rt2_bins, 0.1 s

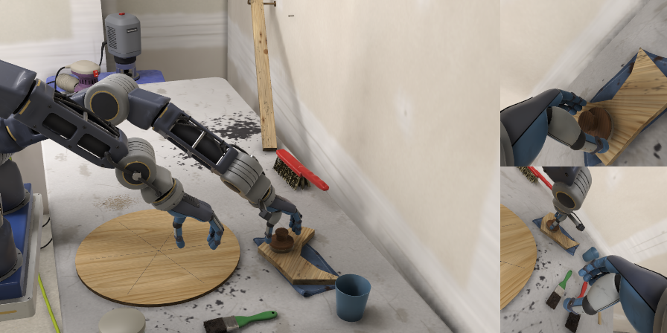R 631 -300 933, 0 0 -100, 100 0 0, 44, tips 12 11 105, 18 67 105, 3 68 105, -11 68 102. L 867 -121 796, 2 0 -100, -96 -28 -2, 66, tips 13 0 105, 18 -78 106, 3 -79 105, -11 -79 102. Camera 472 -1308 1630, 22 86 -46, 97 -24 2

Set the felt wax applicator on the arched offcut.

0 128 128 128 128 128 128 116 128 128 128 128 128 128 128 128 128 128 128 128 128 128 129 128 128 128 46 128 128 128 128 128 128 128 128 128 128 128 128
